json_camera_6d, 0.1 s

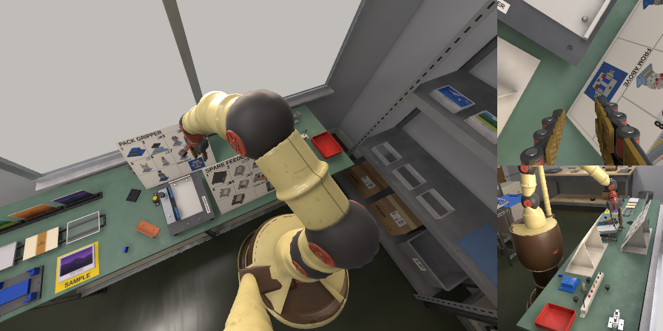R -239 -47 881, -12 37 92, -84 -53 10, 35. Base. Camera 952, 0 -47 -88
{"arm": {"position": [-0.239, -0.047, 0.881], "rotation": [-0.526, 0.763, -0.374, -0.841, -0.532, 0.097], "gripper": 0.035}, "base": [0.000, 0.000, 0.000]}

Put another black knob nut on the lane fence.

{"arm": {"position": [-0.192, -0.066, 0.891], "rotation": [-0.402, 0.826, -0.394, -0.909, -0.413, 0.060], "gripper": 0.035}, "base": [0.000, 0.000, 0.000]}
